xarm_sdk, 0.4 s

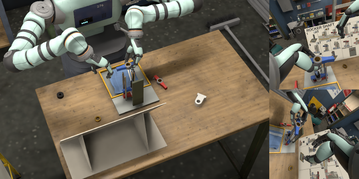R 499 -102 274, -1 0 -100, 65 76 0, 40, tips 13 13 104, 18 65 106, 4 66 105. L 468 29 233, 13 -52 -84, -97 -24 0, 13, tips 13 -21 104, 12 -57 105, 6 -37 53. Base. Camera 1533 -394 1549, -56 24 -79, 40 92 -1
right.set_servo_cartesian([499.0, -102.4, 274.2, -179.8, -0.3, 139.7])
right.set_gripper_position(426)
right.move_thumb(12.6, 12.6, 104.4)
right.move_index(17.5, 65.4, 105.7)
right.move_middle(3.8, 65.8, 105.1)
left.set_servo_cartesian([468.1, 29.3, 232.8, 179.8, -32.5, -76.2])
left.set_gripper_position(142)
left.move_thumb(12.6, -20.9, 104.3)
left.move_index(12.3, -56.8, 105.1)
left.move_middle(5.7, -37.2, 52.8)
base.move(0.0, 0.0, 0.0)

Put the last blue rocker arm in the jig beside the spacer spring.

right.set_servo_cartesian([499.1, -102.4, 274.1, -179.8, -0.3, 139.7])
right.set_gripper_position(429)
right.move_thumb(12.7, 12.1, 104.4)
right.move_index(17.5, 65.5, 105.7)
right.move_middle(3.8, 65.7, 105.1)
left.set_servo_cartesian([477.8, 48.9, 224.3, 180.0, -32.7, -72.1])
left.set_gripper_position(0)
left.move_thumb(13.8, -33.3, 101.2)
left.move_index(14.3, -44.2, 101.8)
left.move_middle(5.7, -36.7, 53.4)
base.move(0.1, -0.2, 0.0)
